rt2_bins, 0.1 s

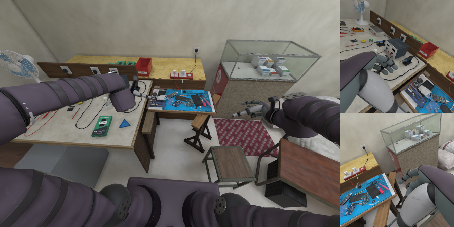R 492 -334 312, 48 60 -64, 74 -66 -7, 82, tips 15 -25 137, 15 109 141, 6 35 80, -9 32 70, -22 32 63. L 558 207 329, 67 -38 -64, -44 -89 7, 114, tips 15 24 137, 21 -109 141, 4 -109 141, -13 -110 136, -28 -111 118. Camera 49 5 752, 66 4 -75, 6 -100 0

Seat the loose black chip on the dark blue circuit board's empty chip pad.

0 132 130 125 123 128 133 109 128 129 128 128 128 128 128 128 128 128 128 128 128 128 128 128 128 128 128 128 128 0 128 128 128 128 128 128 128 128 128 128 128 128 128 128 128
